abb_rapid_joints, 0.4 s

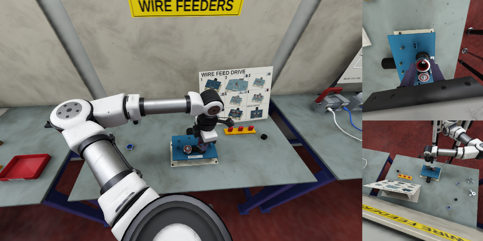R joints -48 98 86 133 81 88 -5, 569 -116 114, 0 0 -100, -98 -17 0, 35. Torso joints 613. Base. Head -4 47. Camera 250 -5 605, 68 -5 -73, -7 -100 0
MoveAbsJ [-47.5,98.5,85.8,132.9,80.9,87.6,-5.5], vmax, fine, tool0;
g_MoveTo 35.5;
Set_torso [613.3];
Set_base [0.0,0.0,0.0];
Set_head [-3.9,46.7];

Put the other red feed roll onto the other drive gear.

MoveAbsJ [-47.3,97.9,87.4,133.1,82.5,86.8,-5.8], vmax, fine, tool0;
g_MoveTo 25.5;
